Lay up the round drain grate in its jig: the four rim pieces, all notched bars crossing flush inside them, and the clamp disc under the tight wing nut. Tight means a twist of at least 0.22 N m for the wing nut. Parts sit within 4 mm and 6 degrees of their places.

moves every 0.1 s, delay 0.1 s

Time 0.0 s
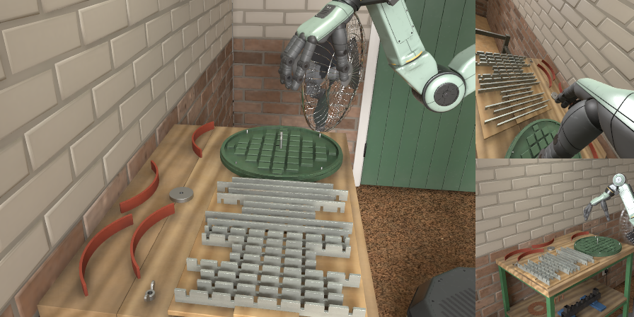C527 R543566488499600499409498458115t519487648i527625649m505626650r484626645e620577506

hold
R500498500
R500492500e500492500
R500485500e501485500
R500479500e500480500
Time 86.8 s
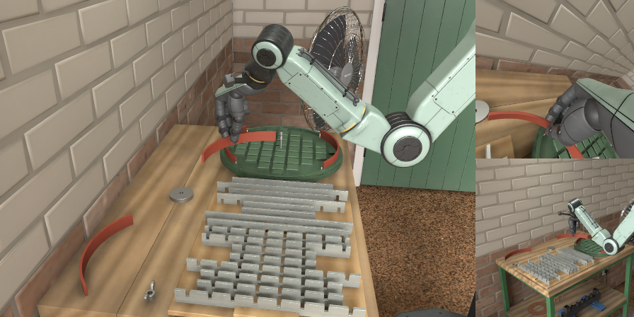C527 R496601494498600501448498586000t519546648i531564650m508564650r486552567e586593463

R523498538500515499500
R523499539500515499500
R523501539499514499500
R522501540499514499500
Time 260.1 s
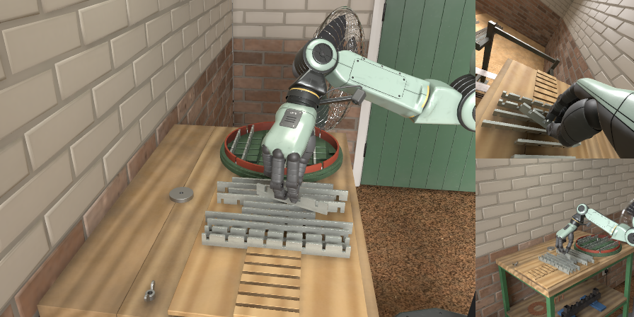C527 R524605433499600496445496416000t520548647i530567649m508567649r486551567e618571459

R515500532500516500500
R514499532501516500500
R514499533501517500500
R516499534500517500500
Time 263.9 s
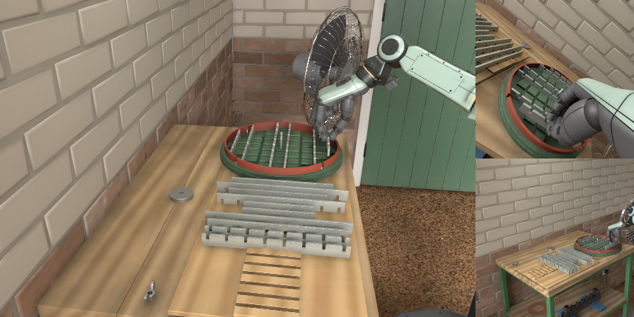C527 R558612516491600501402491516000t520549647i530567649m508567649r486552567e647572450

R500500499
R500500499
R500500498
hold
hold
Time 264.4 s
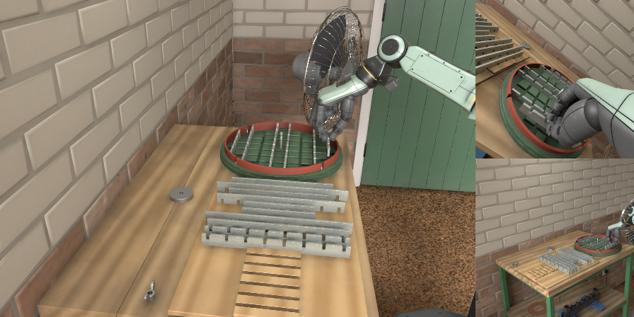C527 R558612515491600501402491516000t520549647i530567649m508567649r486552567e647572449

hold
R501500500
R501501500
R500501500
R500502500
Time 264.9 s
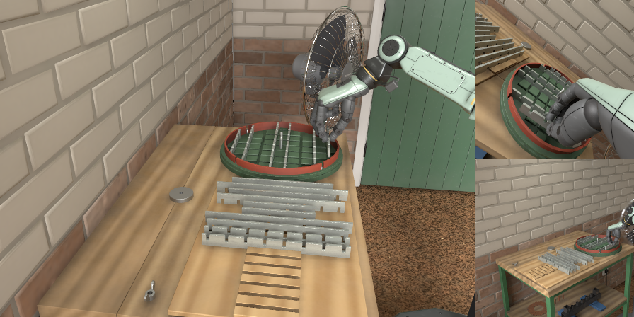C527 R559612515491600501402491516000t520549647i530567649m508567649r486552567e648572449

R500503500
R501504501
R500504501
R500503500
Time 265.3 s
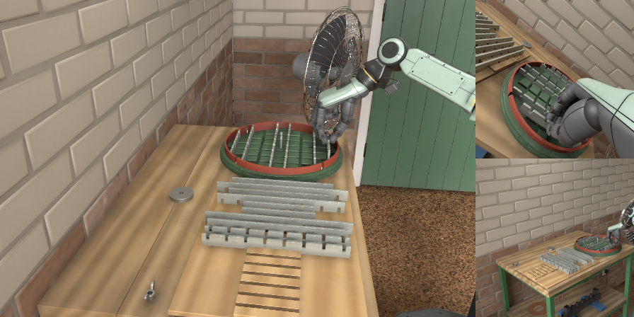C527 R559614516491600501402491516000t520549647i530567649m508567649r486552567e648572449

R500502499
R500502499
R500502499
R500502500
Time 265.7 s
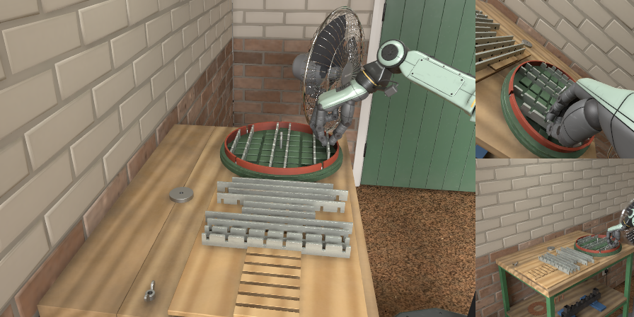C527 R559615515491600501402491516000t520549647i530567649m508567649r486552567e648572449

R500502500
hold
hold
hold
R500501500
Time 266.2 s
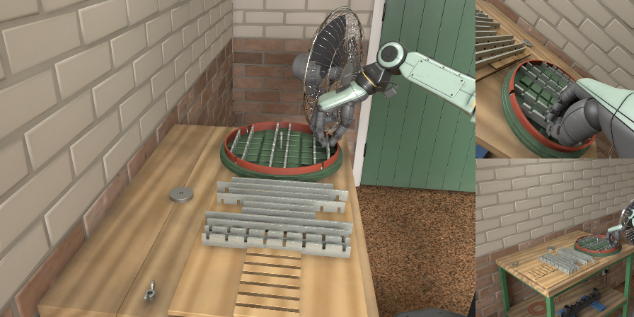C527 R559616515491600501402491516000t520549647i530567649m508567649r486552567e648572449

R500502500
R500503499
R501503499
hold
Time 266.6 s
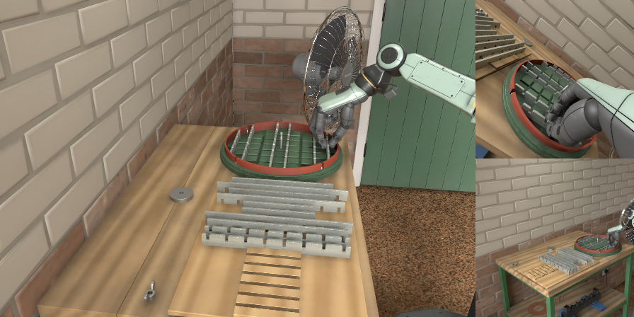C527 R559617515491600501402491516000t520549647i530567649m508567649r486552567e648572449

R501501500
R500501500
R500501499
R500501500
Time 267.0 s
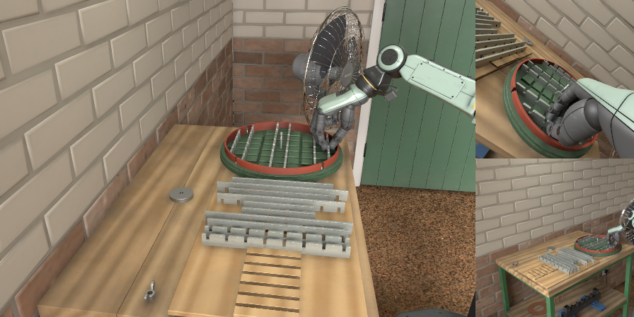C527 R559618515491600501402491516000t520549647i530567649m508567649r486552567e648572448

R500501500
R499500501
Rt501514495m499492496
R500500500
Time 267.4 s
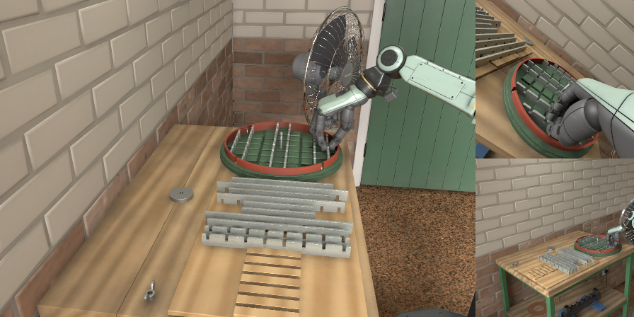C527 R559618515491600501402491516000t520549647i530567649m508567649r486552567e648572448

hold
hold
Rt500507497i500496498m500496498
Rt501500500i500499500m501500500
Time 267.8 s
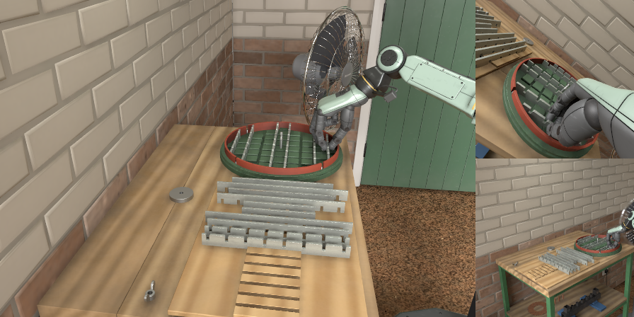C527 R559618515491600501402491516000t520548647i530567649m508567649r486552567e648572448

Rt500499500i500501500m500501500
R499500500
R499498500
R500495500
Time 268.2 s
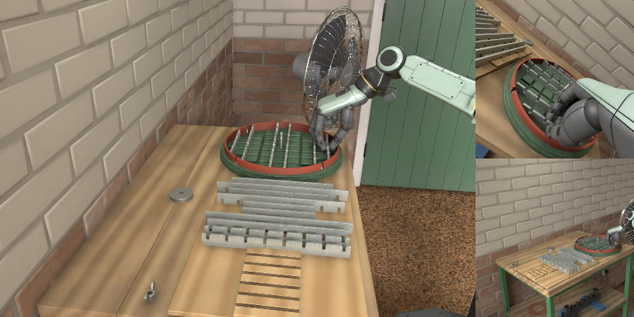C527 R558618515491600501402491516004t520546648i531569649m508569649r486552567e648572448

R500491499
R500487499
R498485498500500499500r500500501
R496484497499500498500t500498500r500498505
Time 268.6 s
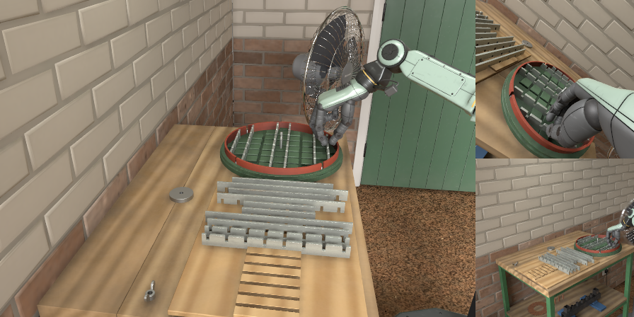C527 R558614515491600502402491516003t520547648i530568649m508569649r486552567e648572449

R496486496499500498500t500497501i500501501m500501501r500497508
R496488496499500498500t500497501r500497508
R496491496499500497500r500499506
R497494497t500499500r500500504
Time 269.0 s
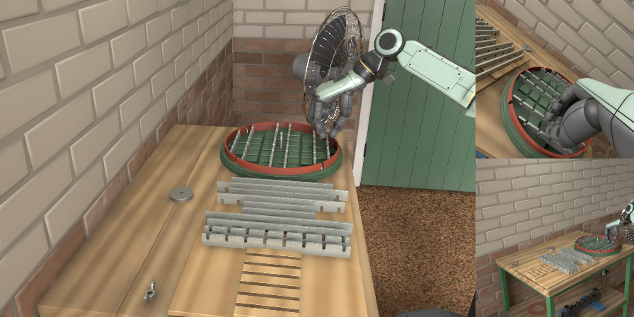C527 R557608513494600500401494516007t519544648i531569650m508569650r486548575e647572451

R498497498t500499500
hold
Rr500500501
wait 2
R498500495500498499500
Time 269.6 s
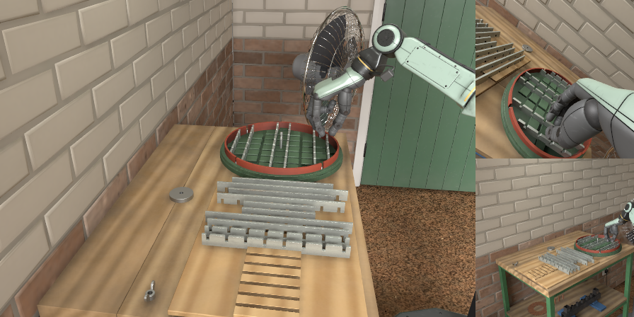C527 R556607512495600500401495516008t519543648i531569650m508570650r486548580e646573452

R496499490500495499500
R494499484500492500500
R492499479500490500500
R489498473500487500500
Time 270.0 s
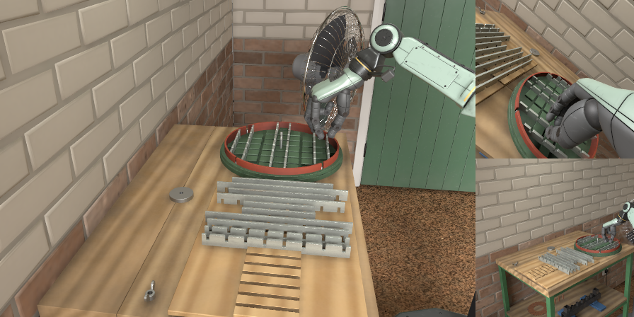C527 R554606508496600500400496509008t519543648i531569650m508570650r486548580e646573453

R486497468500485499500
R485498465499484499500
R485499465499484500500
R485499464499484500500
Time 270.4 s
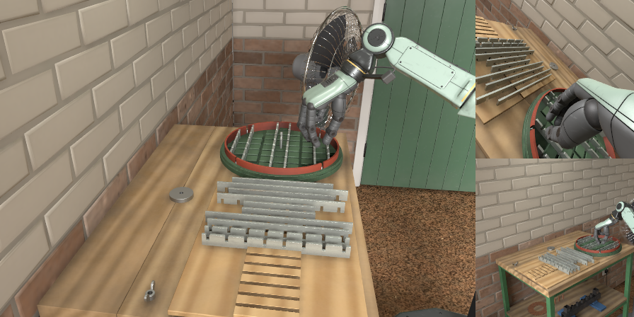C527 R548605493498600500401498484008t519543648i531569650m508570650r486548580e645573455

R485498464499483500500
R485498465499483500500
R485499466499484500500
R485500466499484500500
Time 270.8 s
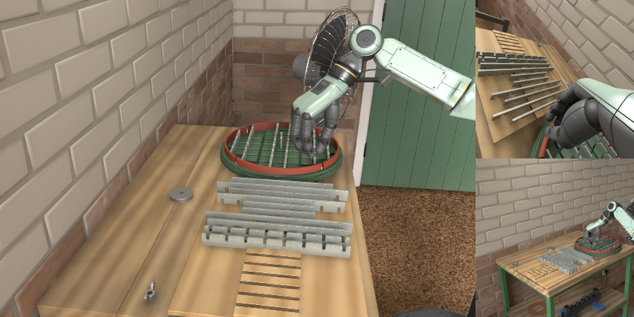C527 R541605477499600499408498460008t519543648i531569650m508570650r486548580e642573458

R485499466499483500500
R484499467499483500500
R484500469499484500500
R484500469499484500500
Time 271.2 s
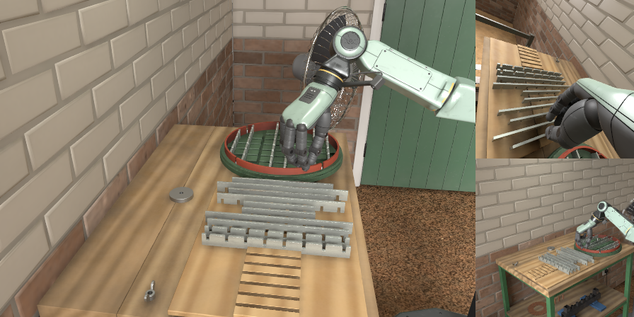C527 R534605462499600499421499438008t519543648i531569650m508570650r486548580e634573460

R484500469499484500500
R484500470499484501500
R484500471499484501500
R483501470499484500500
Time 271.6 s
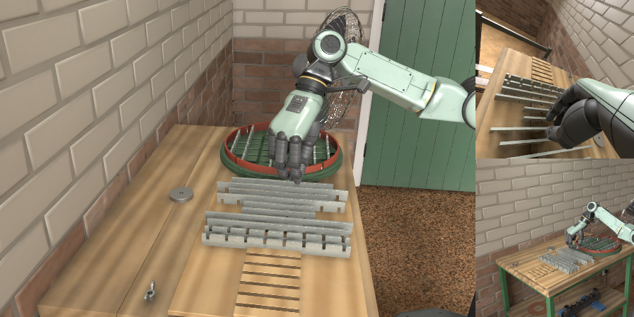C527 R527605449499600499439499421008t519543648i531569650m508570650r486548580e624572461

R482502468499483500500
R482502466500483500500
R484502463500484501500
R486502459499485501500
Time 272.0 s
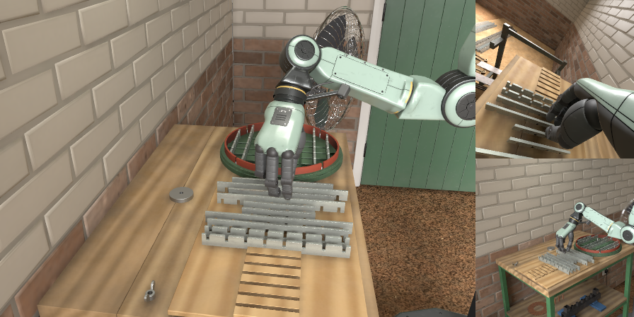C527 R519606434500600499461499408008t519543648i531569650m508570650r486548580e611569460

R487503457499486500500
R490505460499489500500
R494509466499492501500
R497513478499495501500
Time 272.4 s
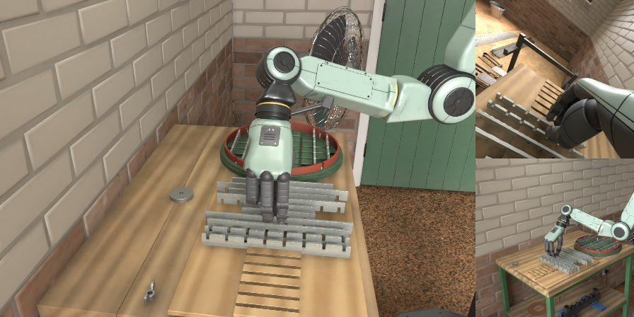C527 R514608418501600499478499402008t519543648i531569650m508570650r486548580e600565455

R499514489
R500513497
R500510500
R500506500500500500500
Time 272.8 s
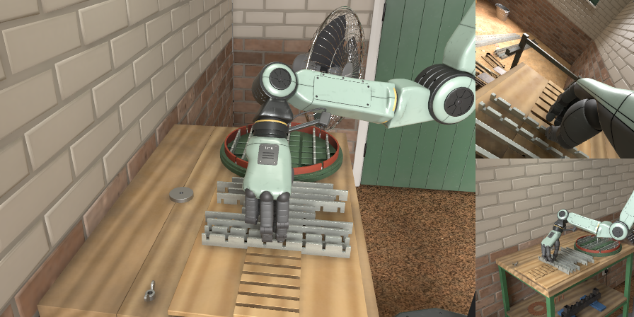C527 R514613412501600498483498402008t519543648i531569650m508570650r486548580e599564453

hold
hold
hold
hold
R501500501
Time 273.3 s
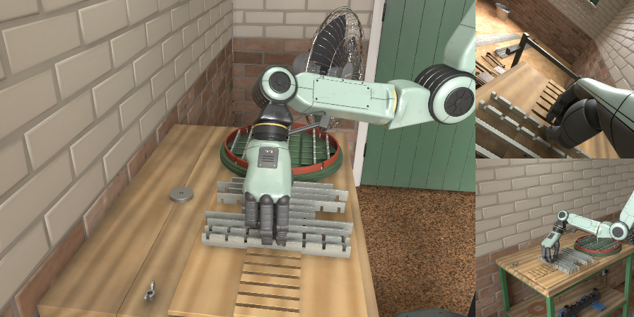C527 R514615411501600498483498402008t519543648i531569650m508570650r486548580e599564453

R501501501500499500500
R501502501500499501500
R500503501
R501504501
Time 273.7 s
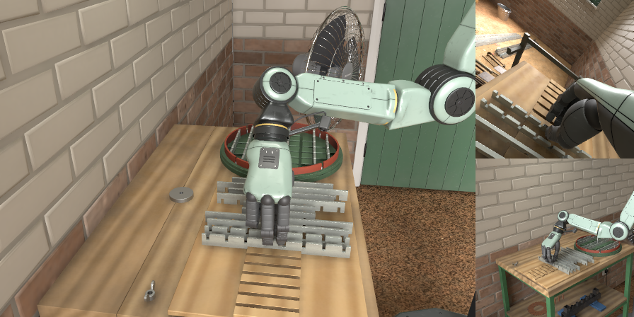C527 R514615412500600498484498401008t519543648i531569650m508570650r486548580e599564453

R500504501
R500505501
R500505501
R500504500
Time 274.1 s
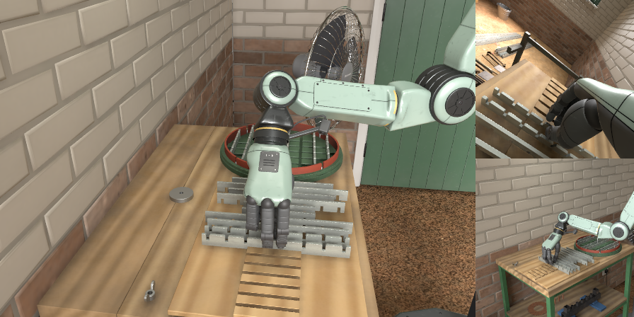C527 R514617412500600498484498401008t519543648i531569650m508570650r486548580e599564454

R500503500
R500503501
hold
R501501500
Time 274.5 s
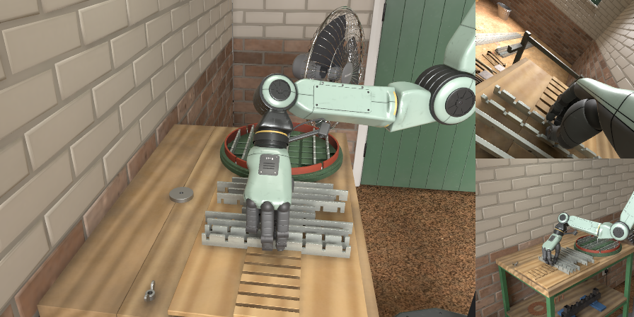C527 R514619412500600498484498401008t519543648i531569650m508570650r486548580e599565454

hold
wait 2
Ri500499500m500499500
R500501500t500504499i500497499m500497499r500500499
Rt501510497i499494498m500495498r500500497
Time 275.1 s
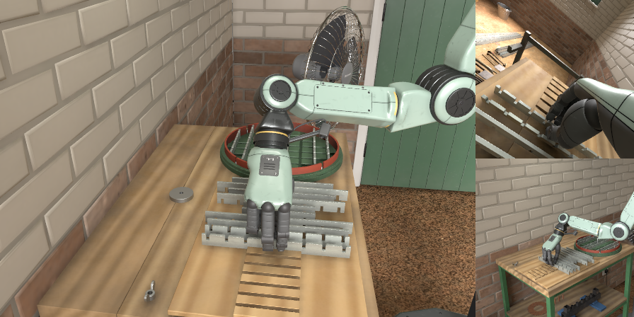C527 R514619412500600498484498401007t519543648i531569650m508569650r486548580e600565454

R499501500t502517494i499491497m500492496r500500496
Rt502519492i498490496m499491495r500500496
Rt502518493r500500497
R500500501i498490496m499491496r500500497
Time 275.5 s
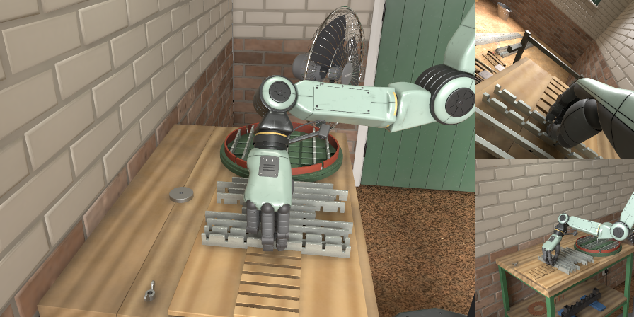C527 R514620412500600498484498401000t520548647i530566649m508567649r486548575e599565454

Rr500501497
Rr500501497
Rr500501497
hold
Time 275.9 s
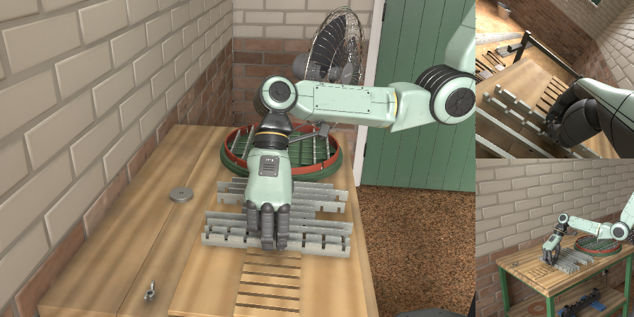C527 R514620413500600498484498401000t520548647i531566649m508566649r486549571e600565454

Rr500501497
hold
hold
R500499500r500501499
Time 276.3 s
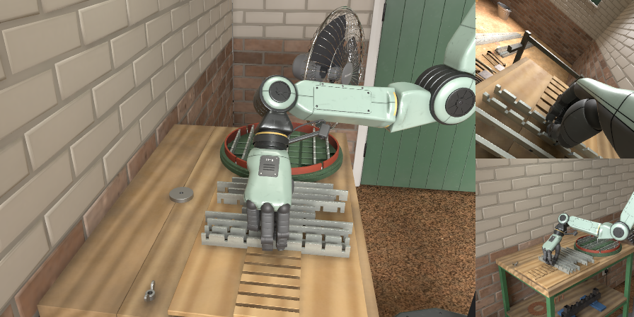C527 R514620413500600498484498401000t520548647i531566649m508566649r486551568e600565454

hold
R500497501
R500494501
R500491501
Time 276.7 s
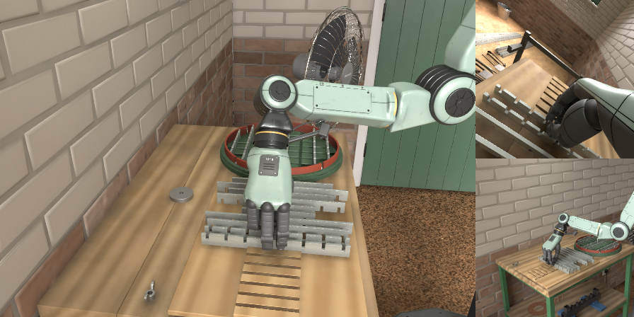C527 R514619413500600498484498401000t520548647i531566649m508567649r486551567e600565454

R500489501
R500487501
R500485501
R501479504
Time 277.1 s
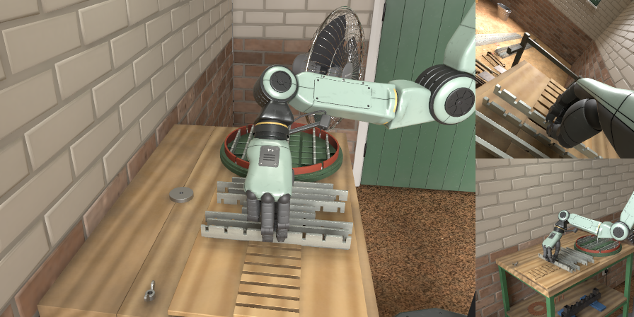C527 R514614413500600498484498401000t520547647i531566649m508566649r486551567e599565454

R502475510500503500500
R501479522500509500500
R500485531500514499500
R498489534499516500500
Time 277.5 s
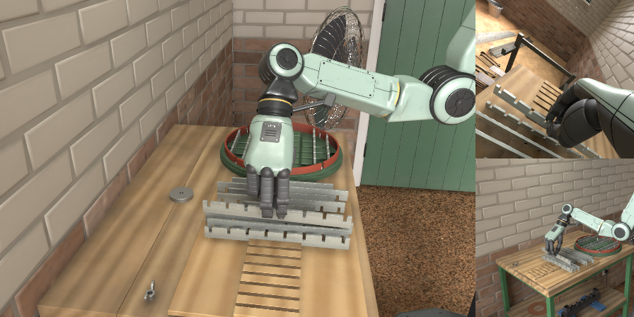C527 R514605420499600498474498403000t520548647i531566649m508566649r486551567e601565456

R498492533499516500500
R498494533500516500500
R499495533501517500500
R499496533500517500500
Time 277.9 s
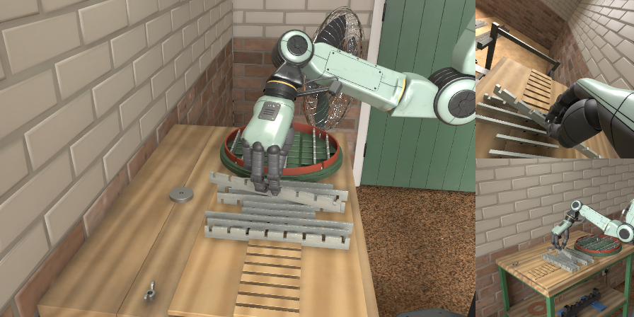C527 R513602435499600497451497413000t520547647i531566649m508566649r486551567e607567460

R499498534500516500500
R499498535500516500500
R499497535501517500500
R500497534501517500500
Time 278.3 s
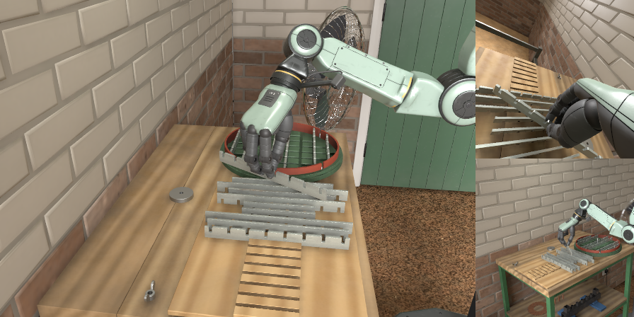C527 R513601448498600497433496426000t520548647i531566649m508566649r486551567e612569463

R501496534500516500500
R500497534500516500500
R499498535501516500500
R499499535501516500500
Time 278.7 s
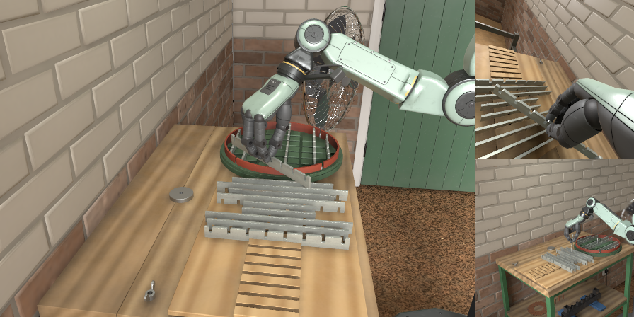C527 R513600464498600497416496446000t520548647i531566649m508566649r486551567e616570465

R498499535501517501500
R497500536501517501500
R496500536501516500500
R497501536500516500500
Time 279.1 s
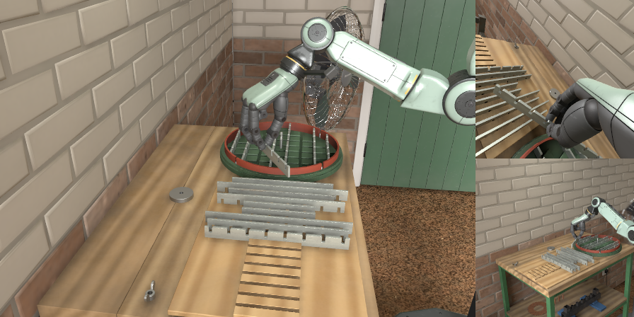C527 R512600482496600498404496472000t520548647i531566649m508566649r486551567e618570466

R497501537500517501500
R499500539501517501500
R501499541501516500500
R504500544501514500500
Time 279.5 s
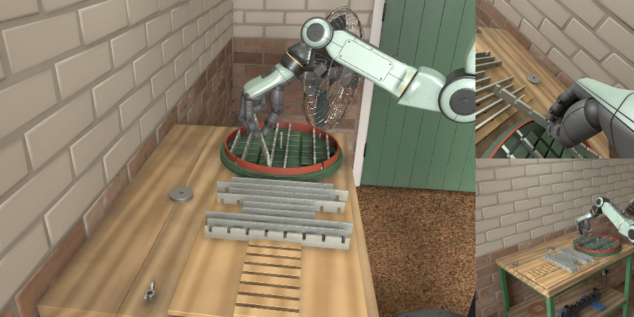C527 R512601499495600499400495497000t520548647i531566649m508566649r486551567e618570469

R506503545501512500500
R506508539501509500500
R504511530501506500500
R502514520501504500500
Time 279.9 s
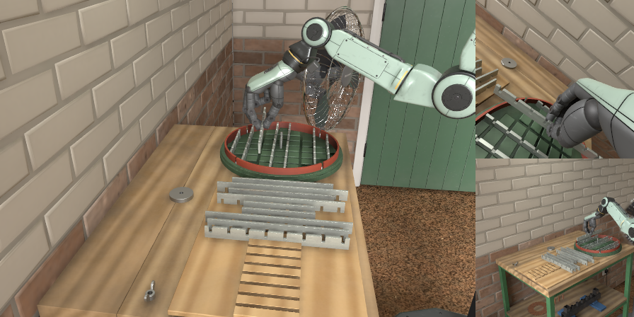C527 R514603515495600499401496512000t520548647i531566649m508566649r486551567e617569473

R501515511
R500514504
R500510500
R500505498
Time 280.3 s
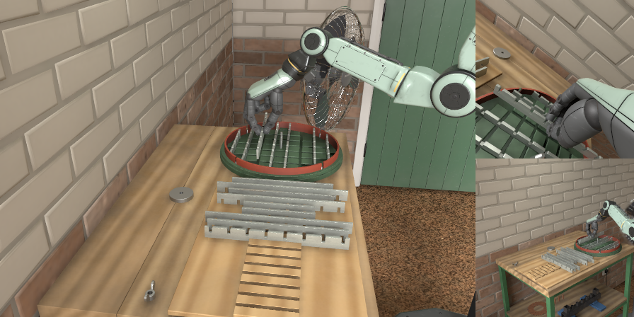C527 R514610522496600500401496516000t520548647i531566649m508566649r486551567e617569474

hold
hold
Rt501517494
hold
R500499501
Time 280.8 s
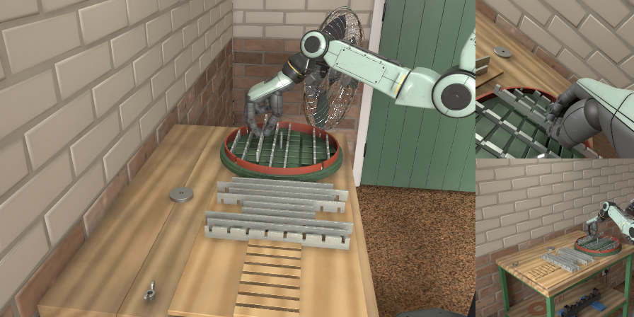C527 R514611521496600500401496515000t519548647i531566649m508566649r486551567e617569474

R500500501500500501500
R499500501
R499500501501501501500
R499500501501501502500
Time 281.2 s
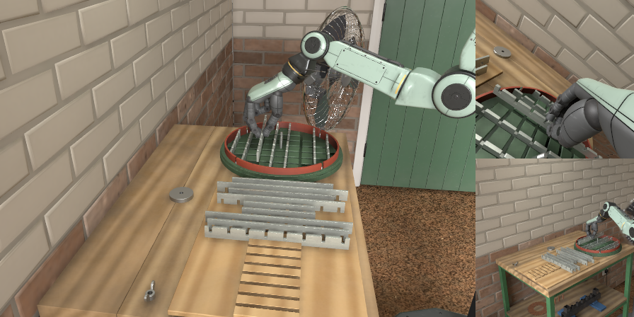C527 R514611522495600500401495515000t519548647i531566649m508567649r486551567e617569474

R500501500501501502500
R500500500
R500499500500500502500
hold
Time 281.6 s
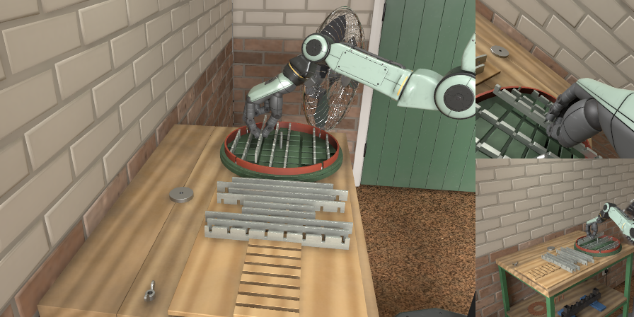C527 R514612522493600502402492517000t519548647i531566649m508567649r486551567e618570473

hold
hold
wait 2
R500500500501501500500
hold
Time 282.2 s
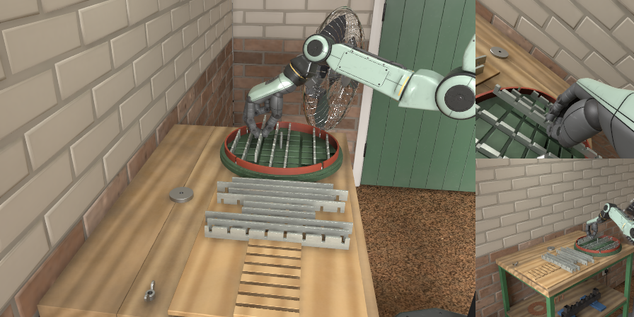C527 R514612522491600502402491517000t519548647i531566649m508567649r486551567e619570473

hold
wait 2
R501499500
hold
hold
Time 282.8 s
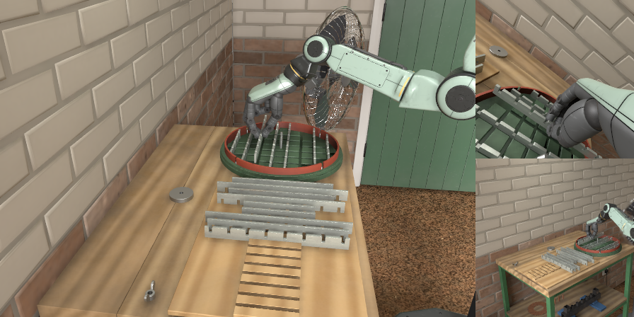C527 R514612522491600503402491517000t519548647i531566649m508567649r486551567e619570472

hold
R501499499
hold
hold
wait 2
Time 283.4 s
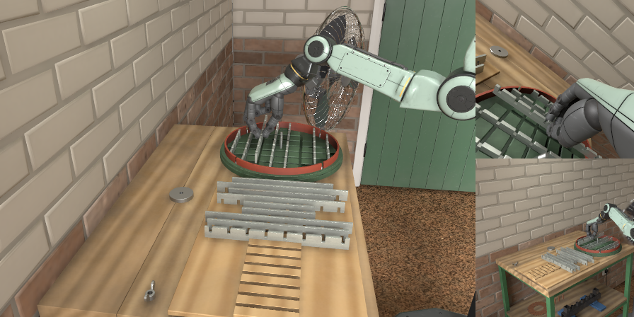C527 R514612522491600503402491517000t519548647i531566649m508567649r486551567e619570472

hold
R500500500
R500501500
R500502500
R500503500
R501504500
